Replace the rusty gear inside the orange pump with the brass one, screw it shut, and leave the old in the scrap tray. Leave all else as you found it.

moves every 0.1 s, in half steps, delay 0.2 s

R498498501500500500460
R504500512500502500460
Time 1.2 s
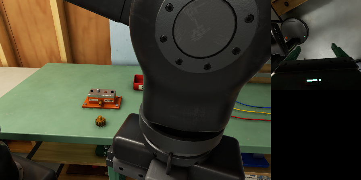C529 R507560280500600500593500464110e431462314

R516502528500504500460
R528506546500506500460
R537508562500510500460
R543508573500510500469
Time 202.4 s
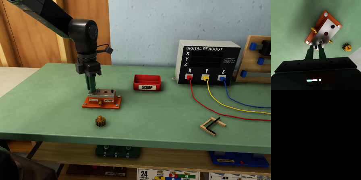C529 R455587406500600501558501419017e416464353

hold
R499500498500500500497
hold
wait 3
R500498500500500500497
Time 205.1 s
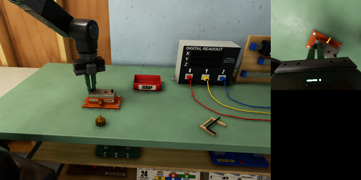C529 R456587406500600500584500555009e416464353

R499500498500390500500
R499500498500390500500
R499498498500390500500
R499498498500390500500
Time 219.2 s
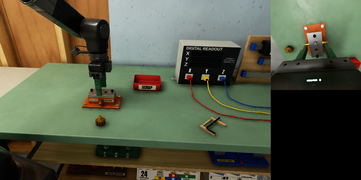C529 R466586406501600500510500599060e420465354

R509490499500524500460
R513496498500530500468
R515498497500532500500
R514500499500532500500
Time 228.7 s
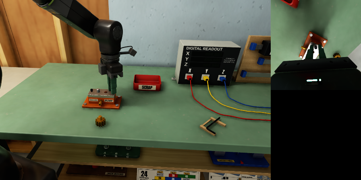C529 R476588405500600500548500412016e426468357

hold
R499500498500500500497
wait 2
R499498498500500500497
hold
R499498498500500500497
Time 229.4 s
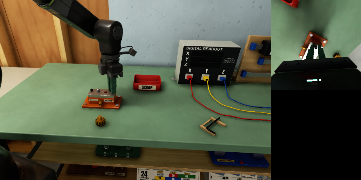C529 R476588405499600499548500412010e426468357

hold
hold
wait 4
R499498498502474499500
R499498498500430500500
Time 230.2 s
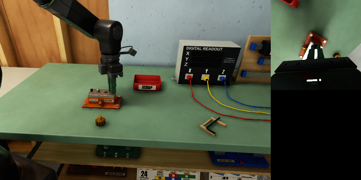C529 R476588405499600499548500412009e426468357

R499498498500400500500
R499498498500392500500
R499498498500390500500
R499498498500390500500
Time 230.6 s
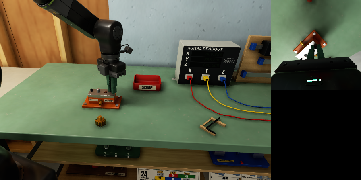C529 R476588405500600500581500442009e426467357

R499498498500390500500
R499498498500388500500
R499498498500388500500
R499498498500544500500
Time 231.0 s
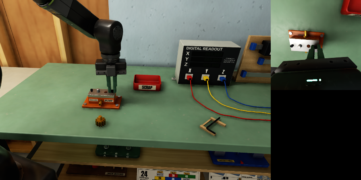C529 R476588405500600499598500521009e426467357

hold
hold
hold
hold
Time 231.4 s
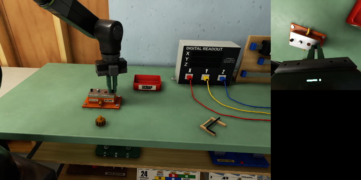C529 R477588405500600499596501527009e426468357

R499498498500500500508
hold
hold
hold
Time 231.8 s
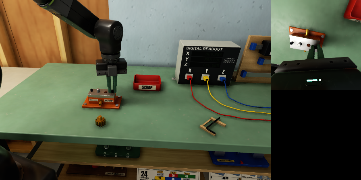C529 R477588405499600499597501522009e426468357

hold
hold
R499500498500524500500
R499500498500570500500
R497500500500600500500
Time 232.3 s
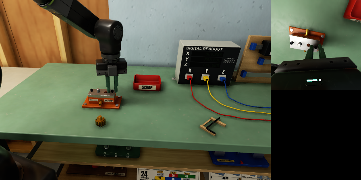C529 R477588405499600499598501520017e426467357

R497498500500608500500
R499498498500610500500
R500500497500586500500
R499500498500542500500
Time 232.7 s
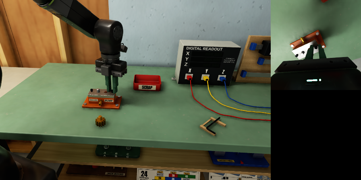C529 R476588405499600500586501449017e426468357

hold
hold
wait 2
R499498498502500499493
hold
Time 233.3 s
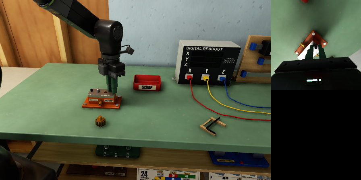C529 R476588405499600500568501427017e426468357

hold
hold
R500500500500500500496
hold
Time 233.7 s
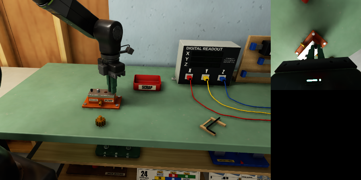C529 R476588405499600500568501427010e426467357

hold
R499498498
R499498498500500500497
hold
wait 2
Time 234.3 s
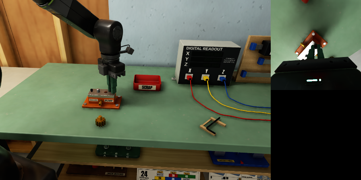C529 R476588405499600500568501427008e426467357

hold
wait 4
R499498498500494500500
R499498498500486500500
R499498498500480500500
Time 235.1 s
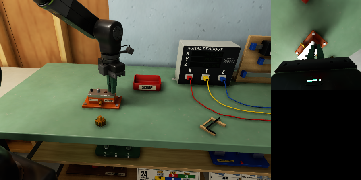C529 R476588405499600500568501427008e426467357

R499498498500478500500
R499498498500478500500
R499498498500480500500
R499498498500480500500
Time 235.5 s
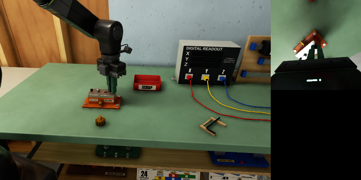C529 R476588405499600500578501438008e426467357

R499498498500478500500
R499498498500478500500
R499498498500480500500
R499498498500480500500
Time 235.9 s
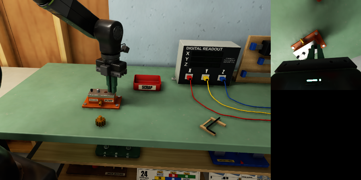C529 R476588405499600500587501451008e426467357

R499498498500478500500
R499498498500478500500
R499498498500478500500
R499500498500480500500
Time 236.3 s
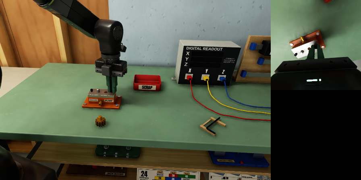C529 R476588405499600500594501466008e426467357

R499500498500480500500
R499498498500478500500
R499498498500478500500
R499500498502480499500
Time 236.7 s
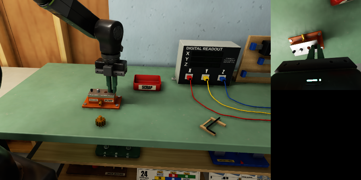C529 R476588405499600499598501482008e426468357

R499500498502480499500
R499498498500478500500
R499498498500478500500
R499500498500480500500
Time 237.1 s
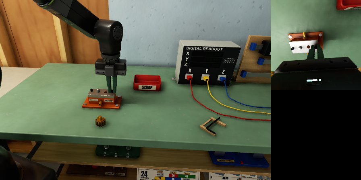C529 R476588405499600500600501498008e426467357

R499500498500480500500
R499498498500484500500
hold
R499498498499498498500
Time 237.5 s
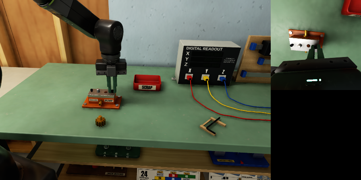C529 R477588405499600500599501514008e426467357

hold
R499500498500500500500
R499500498500476500500
R500498500500430500500
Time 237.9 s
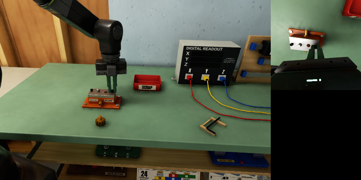C529 R477588405500600499599500516008e426467357

R500498500500398500500
R499498498500390500500
R499498498500388500500
R499498498500388500500
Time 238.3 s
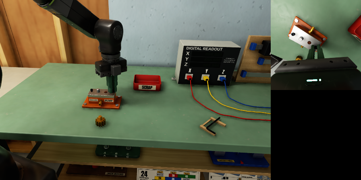C529 R477588405500600499575501566008e426468358

R500500500500388500500
R500500500500388500500
R499498498500388500500
R499498498500414500500
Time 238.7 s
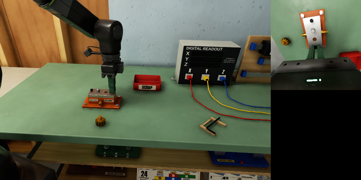C529 R477588405501600499500501600008e426468358

R499498498500460500500
hold
hold
R499496498500500500500
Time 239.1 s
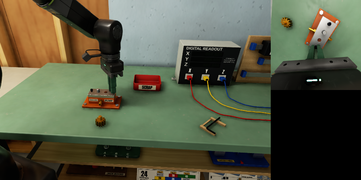C529 R477588405501600499452501588008e426468358

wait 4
R499498498
hold
R497496500
hold
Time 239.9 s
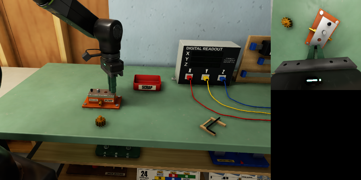C529 R477587405501600499452501588008e426467357

hold
R500498500
R500496500
R499496498
hold
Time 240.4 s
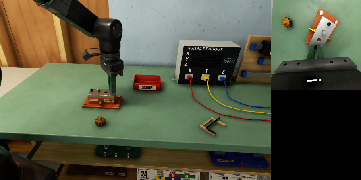C529 R477587406501600499452501588008e426467357

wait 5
R498496497
R498494497
R498492497
R499492498
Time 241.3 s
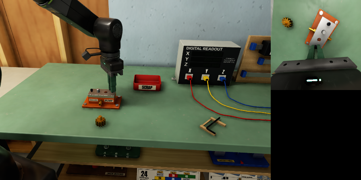C529 R477586406501600499453501588008e426467357

R499490498
R499490498
R499490498
R499490498
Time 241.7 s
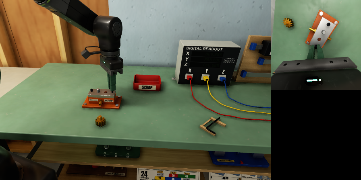C529 R476585405501600499452501588008e425467356

R499492498
R499494498
hold
hold
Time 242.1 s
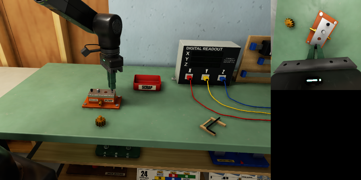C529 R476583405501600499452501588008e424466355

hold
R497496507500506500500
R497492517503512500500
R491494529503518500500
R486498535501520502500
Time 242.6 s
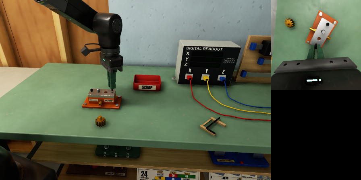C529 R476582406501600499454501589008e424466355

R483502542500518500500
R483506542500518500500
R480506541500518500500
R479508542502516499500
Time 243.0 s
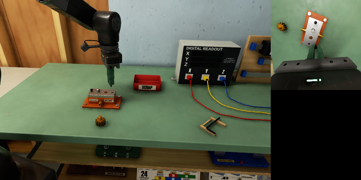C529 R474582413500600500467500594008e424467359

R480512541502516499500
R483514537501516502500
R486522532501516502500
R489528530500516500500
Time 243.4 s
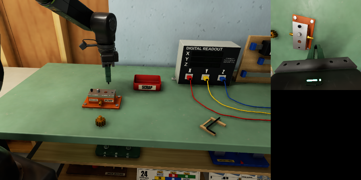C529 R470584423501600500479500598008e424470365

R491536521500512500500
R495538514502510499500
R496532505
R498520501
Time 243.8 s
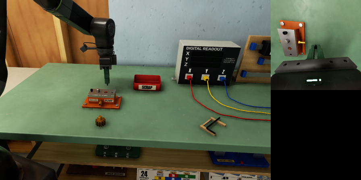C529 R468591430500600500490500600008e425474372

R499510498
hold
hold
hold
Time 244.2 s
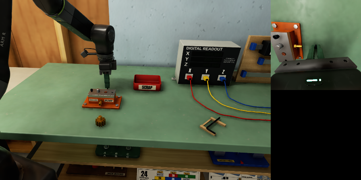C529 R468596431501600500493500600008e426476375

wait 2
R500500500
hold
R499502498
hold
R499502498
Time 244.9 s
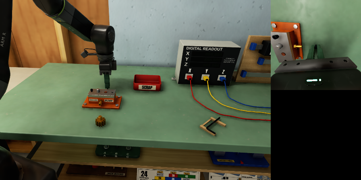C529 R468596431501600500493500600008e426476375

hold
hold
R499500498
R499502498
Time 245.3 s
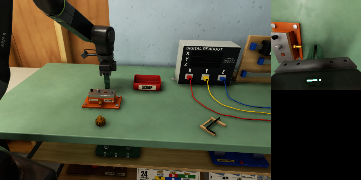C529 R468597431501600500493500600008e426476375

R499504498
R499504498498500501500
hold
hold
hold
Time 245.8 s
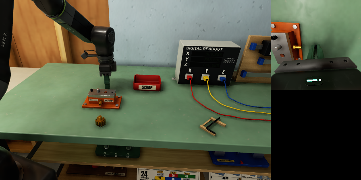C529 R468598431500600500493500600008e426476376

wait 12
R499500498500502500504
hold
hold
hold
hold
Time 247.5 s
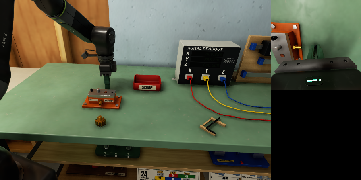C529 R468598431500600499494501600012e426477376

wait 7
R499496498502500499503
R499494498
R499490498
R499484498
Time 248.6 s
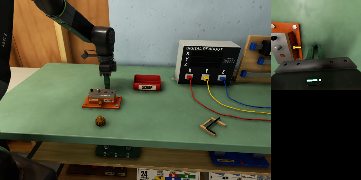C529 R468597431501600500494500600012e426476376

R499476498
R499472498
R498478497500506500500
R496484495500514500500
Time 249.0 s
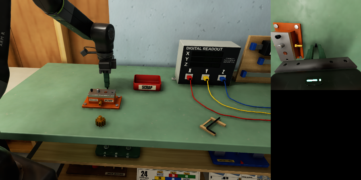C529 R468594431501600500493500600015e425475374

R495484489500524500500
R492478486500532500500
R491476484500534500500
R491478484500534500500
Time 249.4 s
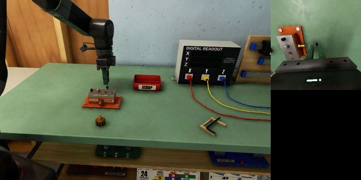C529 R467590429501600500507500600015e424473371

R491480484500534500500
R493480483500534500500
R492482481500534500500
R492488481500534500500
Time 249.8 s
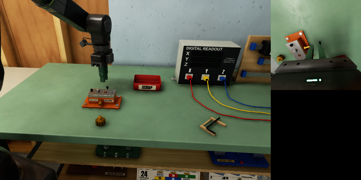C529 R465585426501600500533500594015e422470367

R490494480500534500500
R491496477500534500500
R489498478500534500500
R489498478500534500500
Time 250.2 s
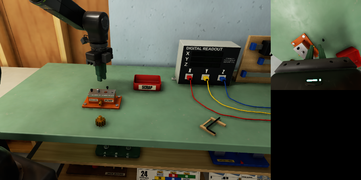C529 R463583422501600500556500583015e420468362

R488500477500534500500
R489500478500534500500
R489498478500534500500
R489496478500534500500
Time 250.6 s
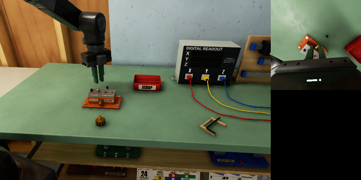C529 R461583417501600500576500565015e419467359

R489498478500534500500
R490498480500534500500
R489498478500534500500
R489498478500534500500
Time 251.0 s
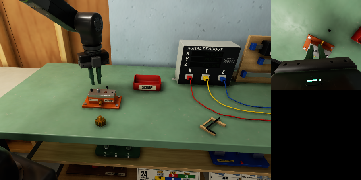C529 R459583413501600500590500543015e417465356

R491498477500534500500
R492498479500534500500
R492502481501534502500
R492506486501532502500
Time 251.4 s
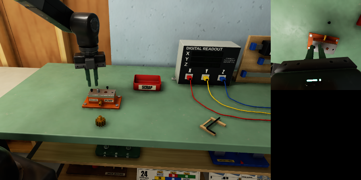C529 R457583408501600500598499518015e415464352

R496506491500524500500
R498506497500516500500
R499504498500508500500
hold
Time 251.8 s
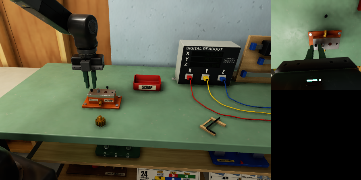C529 R455584406500600500600500497015e415463350

hold
R499502498500500500500
R499504498
R499508498500502500500
R499510498
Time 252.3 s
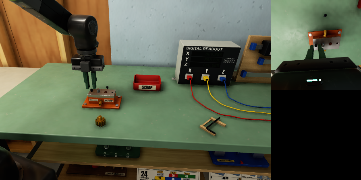C529 R455585406500600500600500495015e415463351

R499510498
R499508498
R499506498
hold
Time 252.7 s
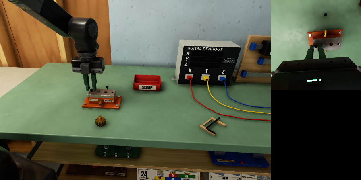C529 R455587406500600500600500494015e415464352

R500500500
hold
hold
hold
R499500498498500501497
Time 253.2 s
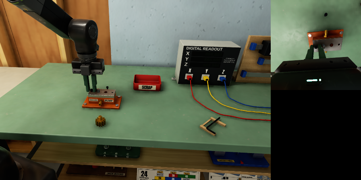C529 R455588406500600500600500494015e416464353

hold
hold
R499498498
R499498498502500499497
hold
